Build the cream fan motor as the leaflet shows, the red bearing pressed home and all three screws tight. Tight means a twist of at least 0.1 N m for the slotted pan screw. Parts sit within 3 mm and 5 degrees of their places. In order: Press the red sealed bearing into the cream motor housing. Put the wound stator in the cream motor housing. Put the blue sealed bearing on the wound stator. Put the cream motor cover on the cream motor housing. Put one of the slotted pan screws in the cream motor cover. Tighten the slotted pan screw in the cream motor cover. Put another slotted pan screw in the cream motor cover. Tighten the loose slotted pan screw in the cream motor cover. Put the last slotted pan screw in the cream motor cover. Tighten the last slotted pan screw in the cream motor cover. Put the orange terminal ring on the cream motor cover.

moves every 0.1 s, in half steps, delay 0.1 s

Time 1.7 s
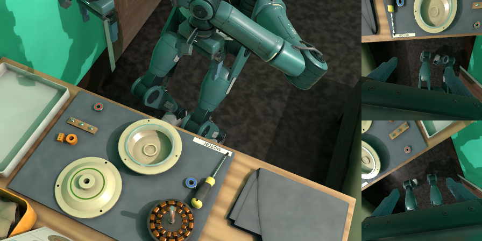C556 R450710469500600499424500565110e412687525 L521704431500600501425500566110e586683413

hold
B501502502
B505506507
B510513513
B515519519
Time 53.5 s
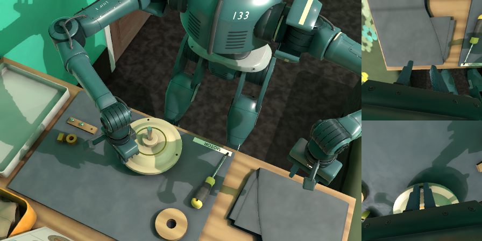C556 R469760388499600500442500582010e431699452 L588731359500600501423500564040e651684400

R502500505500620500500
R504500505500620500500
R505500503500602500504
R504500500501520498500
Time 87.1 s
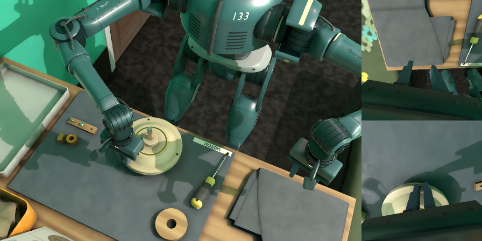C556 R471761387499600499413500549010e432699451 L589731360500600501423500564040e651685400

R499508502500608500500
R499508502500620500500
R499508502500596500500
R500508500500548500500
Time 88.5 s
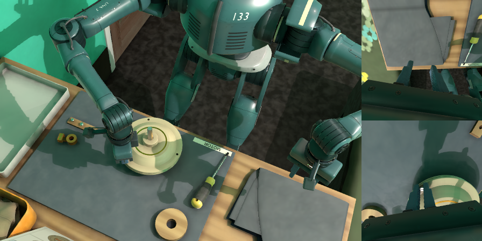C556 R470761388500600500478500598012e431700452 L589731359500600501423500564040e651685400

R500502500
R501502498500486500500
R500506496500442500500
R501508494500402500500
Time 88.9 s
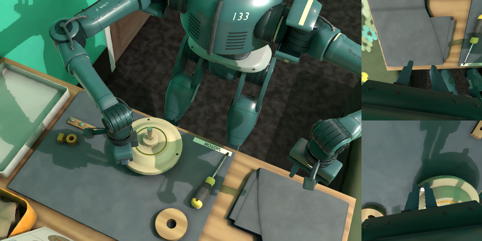C556 R471761388500600500469500595014e431700451 L589731359500600501423500564040e651685400

R501508494500384500500
R500508496500400500486
R501508498500446500500
hold
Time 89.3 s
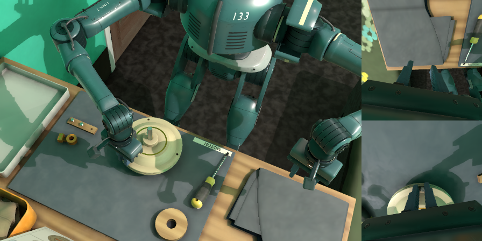C556 R471761387500600500415500553012e432699451 L589731360500600501423500564040e651685400

R503508499500498500500
R503508499500512500500
R500508500500542500500
R500508500500568500500
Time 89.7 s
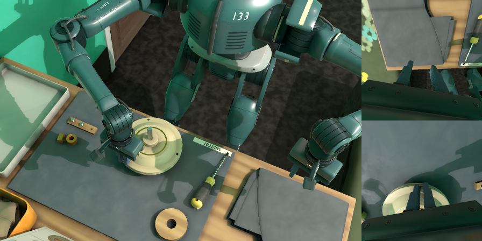C556 R471761387500600500413500550010e432699451 L589730360500600501423500564040e651685400

R499508502500580500500
R501508503500582500500
R502508501500582500500
R502508501500570500500
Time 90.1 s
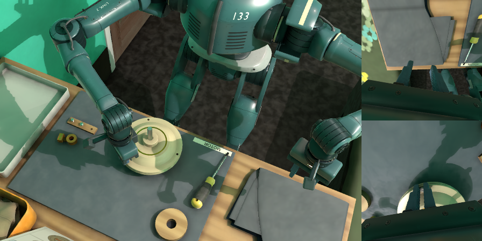C556 R470761388499600500450500586010e431700451 L589730360500600501423500564040e651685400

R501508498500540500500
hold
hold
R500502500500500500500
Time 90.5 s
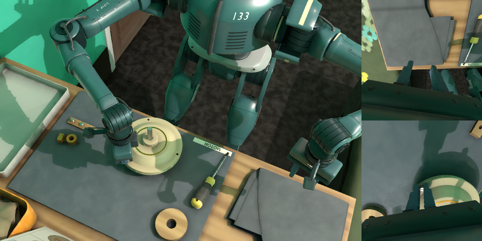C556 R470761388500600500479500598010e431701451 L589730360500600501423500564040e651685400

hold
hold
hold
R500500500
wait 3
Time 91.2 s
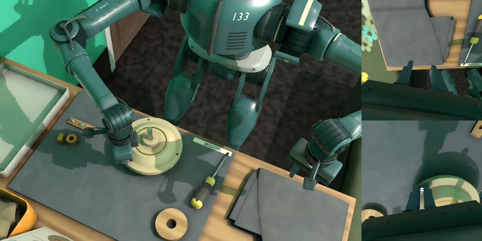C556 R470761388500600500479500598010e431701451 L589731359500600501423499564040e651685400

hold
R500500500500500500515
R500500500500500500504
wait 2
R501502498500480500500
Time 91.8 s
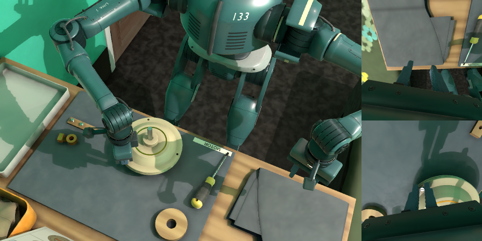C556 R470761388500600500478500598014e431701452 L589731359500600501423500564040e651685400

R500502496500436500500
R503502495500400500500
R505500496500386500500
R506498497500404500500
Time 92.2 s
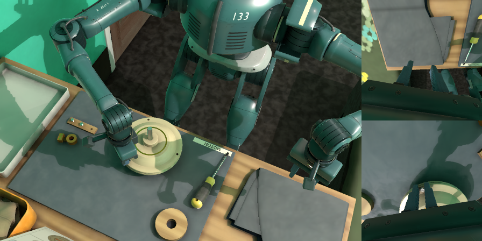C556 R470761387499600500441500580014e432700451 L588731359500600501423500564040e651685400

R504498497500452500500
hold
hold
R500498500500500500500
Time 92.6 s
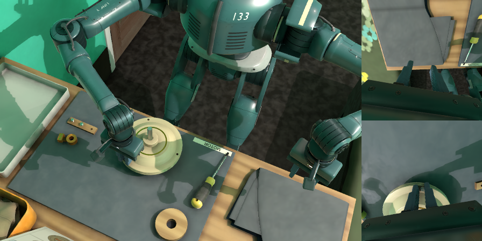C556 R471761387499600500412500547014e432700450 L589731359500600501423500564040e651685400

hold
R500500500500500500486
hold
hold
hold
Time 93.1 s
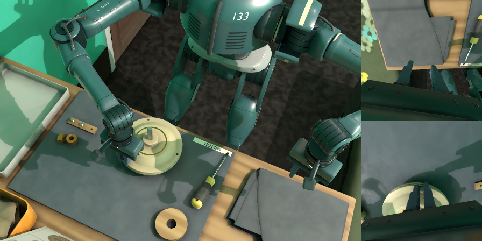C556 R471761387499600500412499547009e432699450 L588731359500600501423500564040e651685400

R501500498498516499500
R500500500498546499500
R500502500500570500500
R501502503500578500500
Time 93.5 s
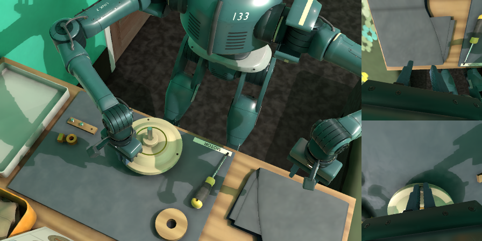C556 R470760387499600499424500565009e432700451 L588731359500600501423500564040e651685400

R502502501500578500500
R500502500500580500500
R500502500498566499500
R501502498498532499500
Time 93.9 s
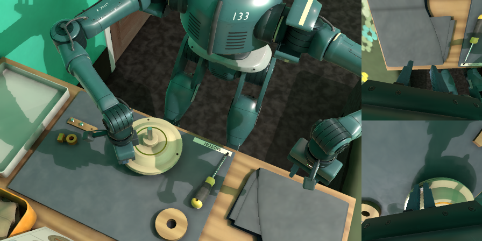C556 R470760388499600500472499596009e432701451 L589731360500600501423500564040e651685400

R499502497500510500500
hold
hold
R500500500500500500500
hold
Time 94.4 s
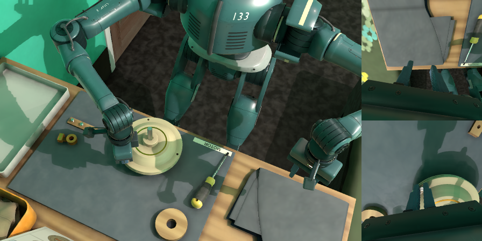C556 R470760388499600501480499598009e432701451 L589731360500600501423500564040e651685400

hold
hold
R500500500500500500515
R500500500500500500508
hold
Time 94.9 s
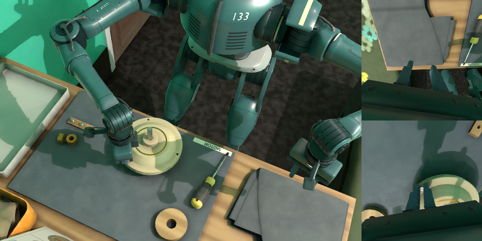C556 R470760388499600501480499598017e432701451 L589731359500600501423499564040e651685400

hold
R500498500
R499486497498502499500
R498472499
R492462507
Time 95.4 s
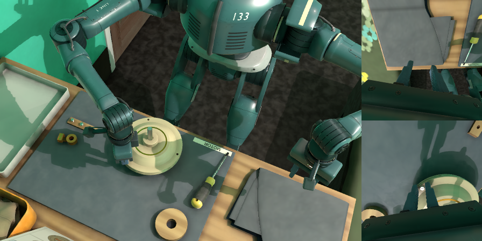C556 R470759388499600500480500598017e431700451 L589731359500600501423499564040e651685400

R479460518500504500505
R456470537500508500500
R440486554500510500500
R430500564500512500500
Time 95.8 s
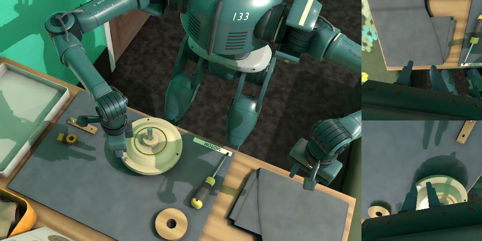C556 R464751394499600499484500599022e425697460 L589731359500600501423499564040e651685400

R427512565500514500500
R428520563502516501500
R428524563503516499500
R430528564501514498500
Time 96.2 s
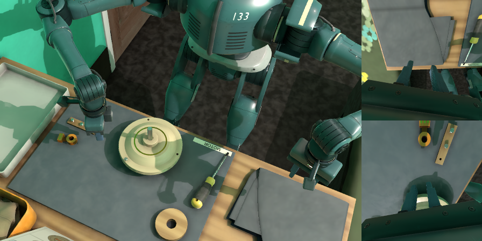C556 R450753406499600499494501600022e418697474 L589731359500600501423499564040e651685400

R432532560500512500500
R440536554500510500500
R453536543500510500500
R471530527
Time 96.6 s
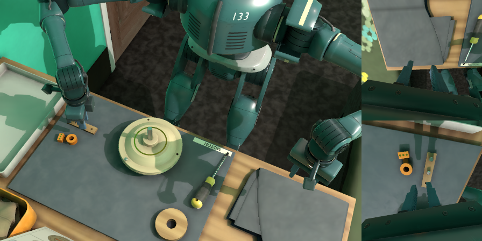C556 R436760419500600500503500600022e414699491 L589731359500600501423499564040e651685400

R485522515
R493512505
R497504501
hold
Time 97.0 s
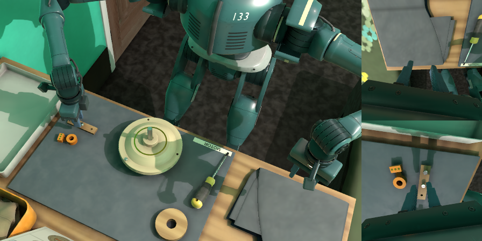C556 R431765423500600500506500600022e414700495 L589731359500600501423499564040e651685400

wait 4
R499500502
hold
R500500500500502500500
hold
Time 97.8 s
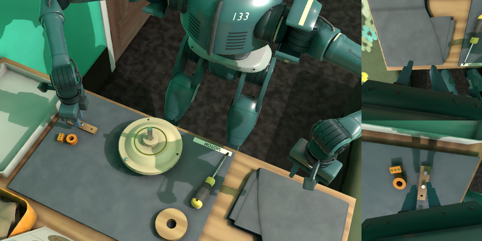C556 R431765424500600500506500600022e414700495 L589731359500600501423500564040e651685400

hold
R501506503
R502514505
R501520503
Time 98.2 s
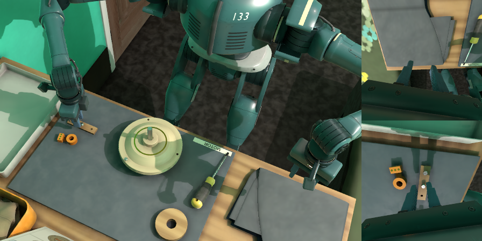C556 R431766424500600500507500600022e414700496 L589731359500600501423499564040e651685400

R500520500
R500514500
hold
hold
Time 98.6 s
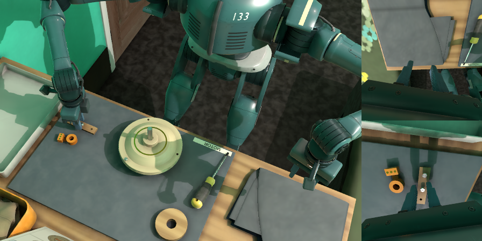C556 R431769424500600500506500600022e414701495 L589731359500600501423499564040e651685400

R500500500500500500478
hold
hold
hold
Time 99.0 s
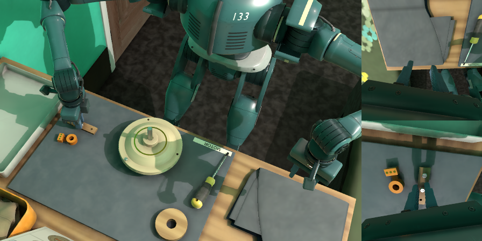C556 R431769424500600500506500600010e414701495 L589731359500600501423499564040e651685400

hold
hold
R500486500
R502472501
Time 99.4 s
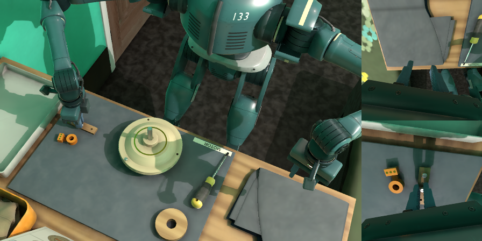C556 R431769424500600500506500600010e414701495 L589731359500600501423500564040e651685400

R512456500500502500500
R525448500500504500500e498480495
R553448500502508501500
R581454502502512501500
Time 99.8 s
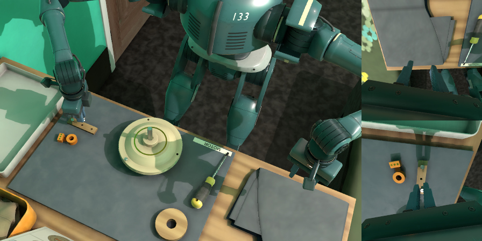C556 R435759424499600500509500600010e413698496 L589731359500600501423500564040e651685400

R598462502500514500500
R602470502500516500500
R604480503503518499500
R604486503501518498500
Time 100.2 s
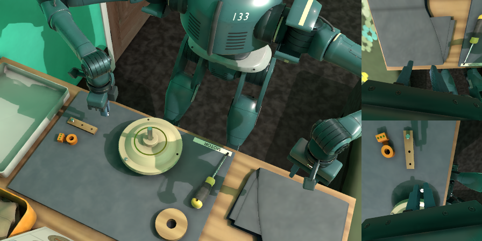C556 R457752424499600500520500598010e414697487 L589731359500600501423500564040e651685400

R602488502500516500500
R596492501500514500500e525498427
R582500500500510500500
R561508502500506500500
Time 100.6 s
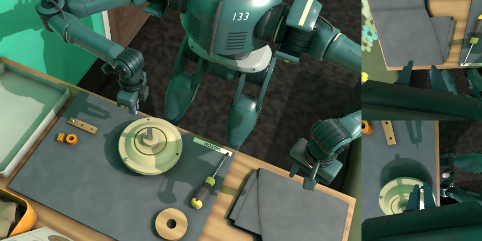C556 R478750425499600500531500595010e419697472 L589730359500600501423500564040e651685400

R533516502
R510520499
R500514500
R500506500
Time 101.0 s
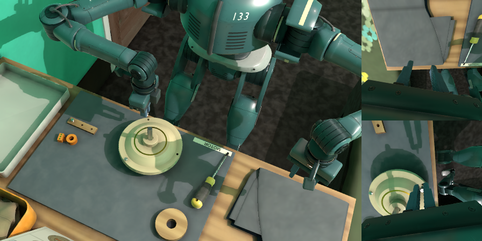C556 R484753425499600500533500595010e422699465 L588731359500600501423500564040e651685400

hold
hold
R503508499
R505514498
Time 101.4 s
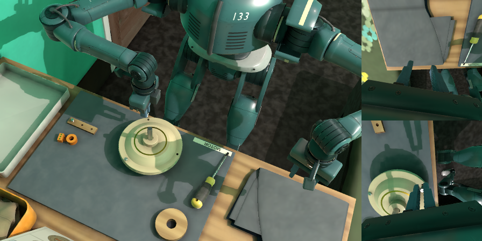C556 R484753425499600500533500595010e422700465 L589731359500600501423499564040e651685400

R505518498
R504518497
R501516498
R500514500
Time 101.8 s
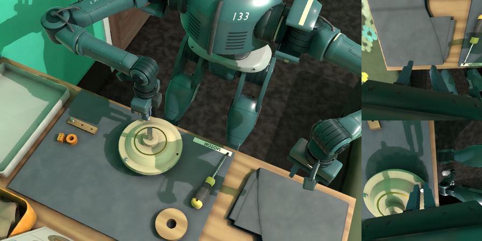C556 R485757424499600500532500595010e423702464 L589731359500600501423500564040e651685400

hold
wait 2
R500500500
R498502499
R500504500
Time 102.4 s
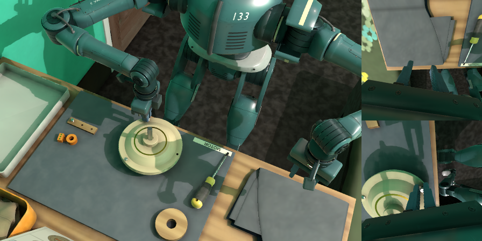C556 R485759424499600500532500595010e423703464 L589731359500600501423499564040e651685400

R500504500
R500504500
R500500500
hold
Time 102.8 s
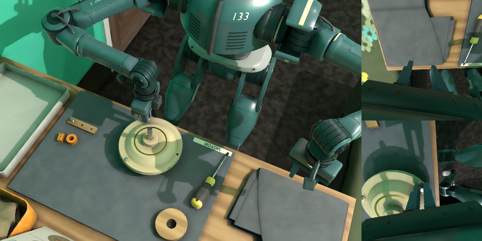C556 R485759424499600500532500595010e423703465 L589731359500600501423499564040e651685400

hold
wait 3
R501500503500550500500
R503500504500600500500
R503500504500618500500
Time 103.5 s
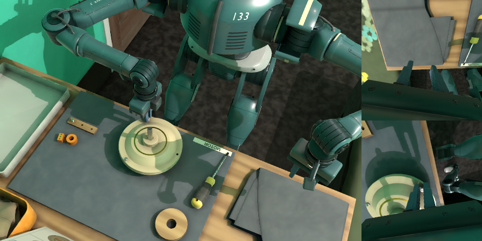C556 R485759425499600500556500583009e423703465 L589731359500600501423499564040e651685400

R505500503499618502500
R505502503499618502500
R504502500500618500500
R504500500500618500500
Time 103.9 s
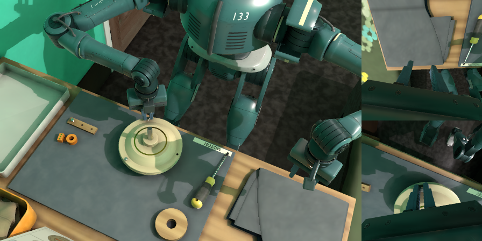C556 R486759425500600500600500509009e423707465 L589731359500600501423499564040e651685400

R505500498502620501500e504512497
R504502497502618501500
R504502497499610502500
R501498498499570502500
